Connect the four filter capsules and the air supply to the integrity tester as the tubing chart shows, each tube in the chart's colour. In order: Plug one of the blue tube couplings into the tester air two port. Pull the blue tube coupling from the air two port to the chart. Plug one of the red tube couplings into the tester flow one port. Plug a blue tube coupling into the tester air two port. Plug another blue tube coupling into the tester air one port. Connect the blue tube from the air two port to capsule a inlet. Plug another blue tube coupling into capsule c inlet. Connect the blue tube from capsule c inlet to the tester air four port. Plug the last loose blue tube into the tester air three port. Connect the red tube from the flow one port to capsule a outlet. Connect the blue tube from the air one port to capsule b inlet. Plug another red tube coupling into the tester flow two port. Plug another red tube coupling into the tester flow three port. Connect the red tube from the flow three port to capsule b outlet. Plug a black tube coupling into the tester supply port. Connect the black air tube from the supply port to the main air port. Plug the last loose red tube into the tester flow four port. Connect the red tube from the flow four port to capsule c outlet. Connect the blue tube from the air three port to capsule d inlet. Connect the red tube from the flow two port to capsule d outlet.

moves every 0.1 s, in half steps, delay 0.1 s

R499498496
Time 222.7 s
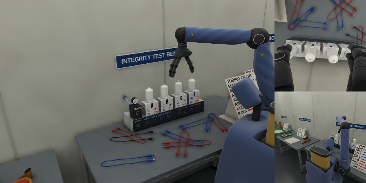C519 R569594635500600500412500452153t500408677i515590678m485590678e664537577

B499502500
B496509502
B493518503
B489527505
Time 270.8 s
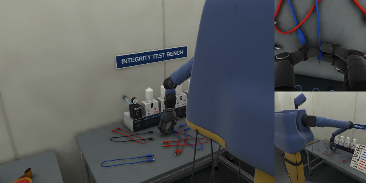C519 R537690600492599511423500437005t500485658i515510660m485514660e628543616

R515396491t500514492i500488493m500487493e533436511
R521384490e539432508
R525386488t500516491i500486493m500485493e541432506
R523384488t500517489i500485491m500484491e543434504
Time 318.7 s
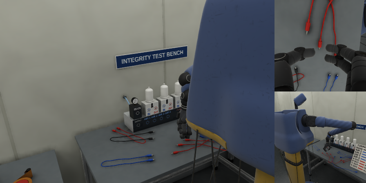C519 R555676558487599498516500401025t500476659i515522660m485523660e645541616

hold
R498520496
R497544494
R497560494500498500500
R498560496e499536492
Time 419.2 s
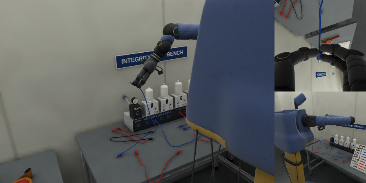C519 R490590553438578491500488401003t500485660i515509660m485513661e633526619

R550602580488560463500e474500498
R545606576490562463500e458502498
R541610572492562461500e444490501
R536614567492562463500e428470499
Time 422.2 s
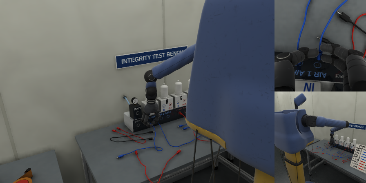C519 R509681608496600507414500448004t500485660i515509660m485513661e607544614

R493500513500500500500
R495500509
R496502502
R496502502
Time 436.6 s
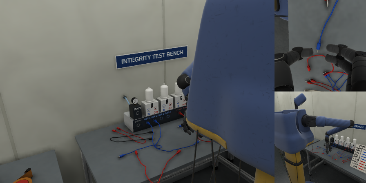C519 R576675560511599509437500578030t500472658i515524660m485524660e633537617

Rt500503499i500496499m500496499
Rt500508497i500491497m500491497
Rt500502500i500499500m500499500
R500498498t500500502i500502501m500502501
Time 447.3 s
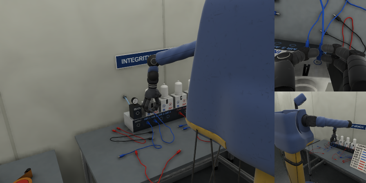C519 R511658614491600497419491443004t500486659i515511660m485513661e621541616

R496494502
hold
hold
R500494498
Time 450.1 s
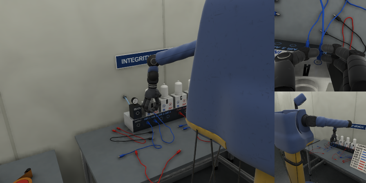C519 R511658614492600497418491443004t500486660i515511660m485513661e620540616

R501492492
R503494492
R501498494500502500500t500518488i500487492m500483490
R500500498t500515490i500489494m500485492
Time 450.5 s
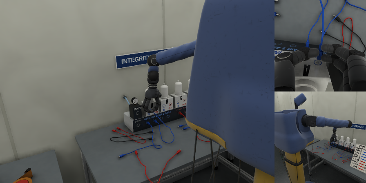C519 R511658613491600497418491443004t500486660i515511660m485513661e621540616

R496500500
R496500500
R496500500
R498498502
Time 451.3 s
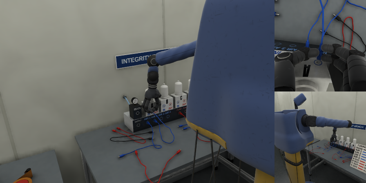C519 R511658614492600497418491444004t500486660i515511661m485513661e620541616

hold
hold
R496492502
R498488500
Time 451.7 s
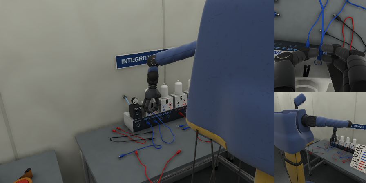C519 R511658614492600497418491444004t500486660i515511661m485513661e620541616

R500488498
R498490500
R498494502
R496494504
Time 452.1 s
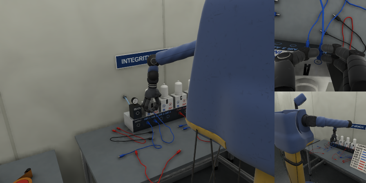C519 R511657614491600496418491444004t500486660i515511661m485513661e621540616

hold
hold
R500494498
R501494492
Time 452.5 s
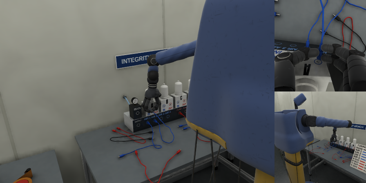C519 R511657614492600496418491444004t500486660i515511661m485513661e621541616

R501498492500502500500
R501500492t500518488i500487492m500482491
R500500496t500516490i500489493m500485492
R498500500
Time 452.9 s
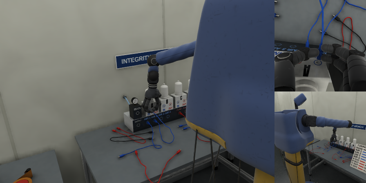C519 R511658613491600497417491445004t500486660i515511661m485513662e621541616

R496500502
R496500502
hold
R496498502t500518488i500487492m500483491
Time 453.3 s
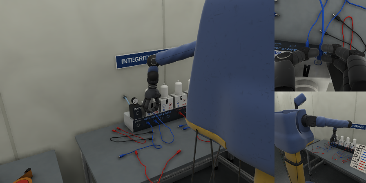C519 R511658614491600497417491445004t500486660i515511661m485513662e621541616

R494496505t500519487i500486491m500482490
R495496507t500521485i500484490m500480489
hold
hold
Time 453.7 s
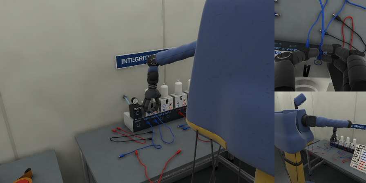C519 R511658614491600497417491445004t500486660i515511661m485513661e620541616

R496492502
R498488500
R498490498
hold
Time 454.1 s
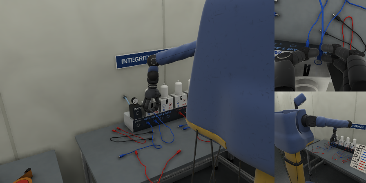C519 R511658614491600496417491445004t500486660i515511661m485513662e621541616

R496492502
R496494504
hold
hold
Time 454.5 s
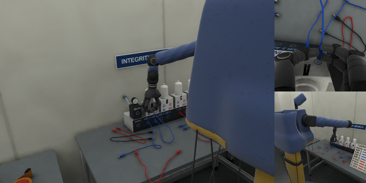C519 R511658614492600496417491445004t500486660i515511661m485513662e620541616

R498494500
R501494494
R503494490
R505494487t500520486i500485491m500481489
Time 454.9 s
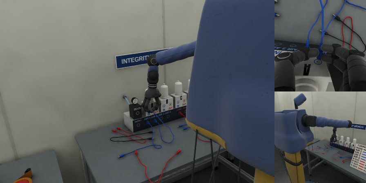C519 R511657614491600497417491445004t500486660i515511661m485513662e621541616

Rt500517489i500488493m500484491
Rt500516489
hold
hold
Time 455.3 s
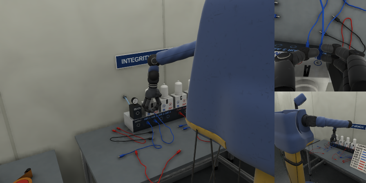C519 R512657613491600497417491445004t500486660i515511661m485513662e622541616

R500498496504502496500
R500496496505504491500e474488500
R497496494507504489500t500517488i500488492
R495494494507502491500t500516490i500489493e458478500
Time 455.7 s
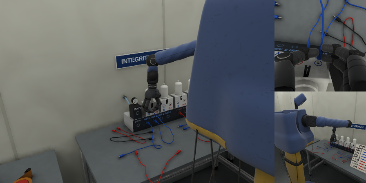C519 R512657613495600499416495446004t500486660i515511661m485513662e619540616

R498502498505502493500t500518488i500487492m500483491e466480499
R496506504t500516489i500488493m500484492e478482500
R496508504
R496504504
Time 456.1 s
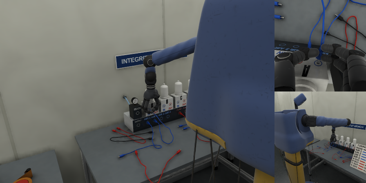C519 R511658613498600502415500447004t500486660i515511661m485513662e613535616

R498502502
R498500502
R496498500
R496494502t500518488i500487492m500483491
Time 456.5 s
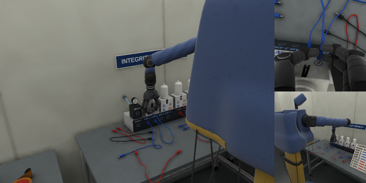C519 R511659614498600502415500447004t500486660i515511661m485513662e612535616

R496492504t500520486i500485490m500481489
R496492504t500522484i500484489m500480488
hold
Ri500484490
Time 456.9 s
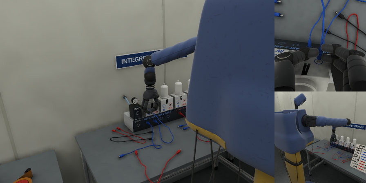C519 R510659615499600502415500447004t500486660i515511661m485513662e612535616

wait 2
R496494502504500502500
R495494507506500503500
R493494509508500503500
R491492513509500505500
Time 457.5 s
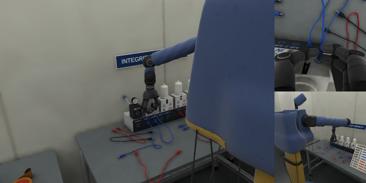C519 R510659616498600503415500447004t500486660i515511661m485513662e612535616

R489492515
R488492517504500504500
hold
hold
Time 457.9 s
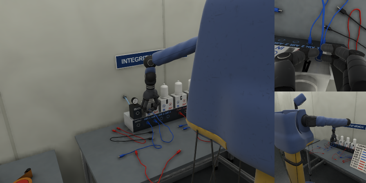C519 R509659617496600507415500447004t500486660i515511660m485513662e613535616

hold
R496494500496500496500
R499492492491500495500
R501494490492500497500
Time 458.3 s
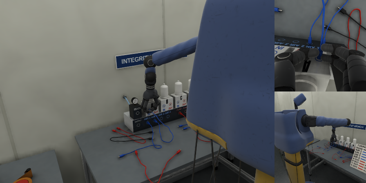C519 R509658617497600506415500447004t500486660i515511661m485513662e612535616

hold
hold
hold
R499496492t500520485i500485490m500481488
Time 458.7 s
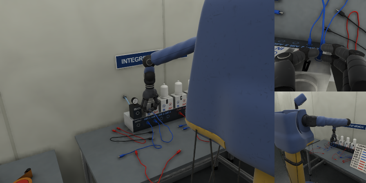C519 R509658617498600502415499447004t500486660i515511661m485513662e612535616

R499496494t500512491i500493494m500490492
Rt500499497i500504498m500501497
Rt500493499i500509499m500507498
Rt500492500i500510501m500508499
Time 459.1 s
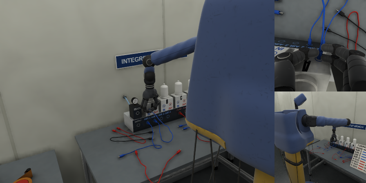C519 R509658617498600502415499447005t500485660i515512660m485513661e612535616

R500496496t500493500i500507501
Rt500498499m500503500
Rt500500499
R500494496t500499500i500502500m500502500
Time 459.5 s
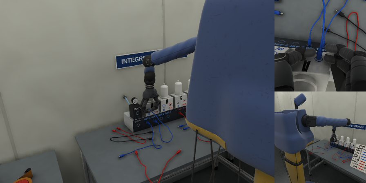C519 R509658616498600502415499447021t500478658i515521660m485521660e612535616

R505472491500498500500
R519454486502492500500
R555472489504466502500t500499500e553474509
R592506491504440504500e593482509
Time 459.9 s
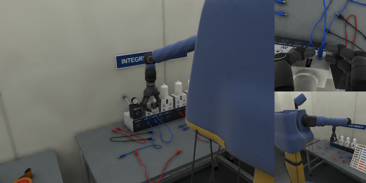C519 R514652615497600504421500438023t500477659i515522660m485522660e618531617

R610536499502426504500
R611546503503420506500
R603550508503420506500
R601548510503420506500e606500492
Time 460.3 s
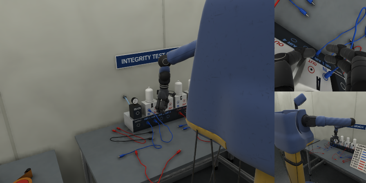C519 R534660616493600503460500408024t500476658i515522660m485522660e635531618

R596546513501418506500
R590542516501420506500
R584538518501426506500
R574534515499436506500
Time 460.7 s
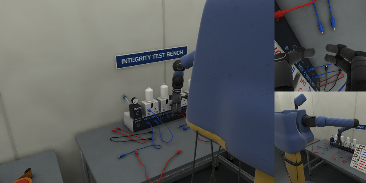C519 R554670619489599498517500401024t500476658i515522660m485522660e655531616

R557526511498450504500e533496493
R539516506500466502500e516494497
R516504502500482500500e510500497
Re506508497
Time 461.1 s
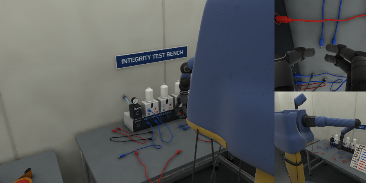C519 R565676621488599493547500412024t500476658i515522660m485522660e664530615

hold
R500498496
R500502496
R500526496500504500500
